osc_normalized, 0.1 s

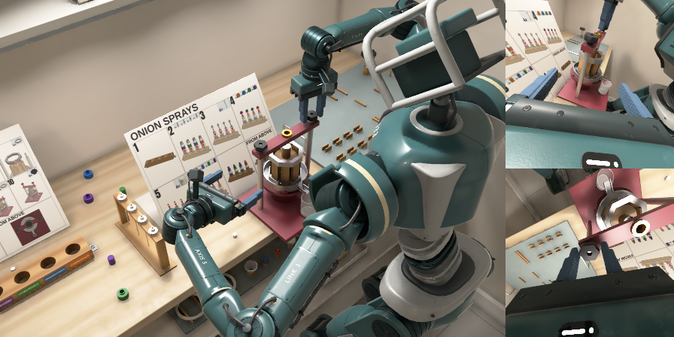R 368 3 249, 3 0 -100, 17 98 1, 39. L 327 282 203, 25 -95 -21, -97 -25 0, 109. Base. Camera -398 806 1057, 58 -46 -67, -64 -77 -3

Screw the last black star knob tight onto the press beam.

[0.000, 0.000, 0.000, -0.012, 0.001, 0.333, 0.29, 0.000, 0.000, 0.000, 0.000, 0.000, 0.000, -0.97, 0.000, 0.000, 0.000]
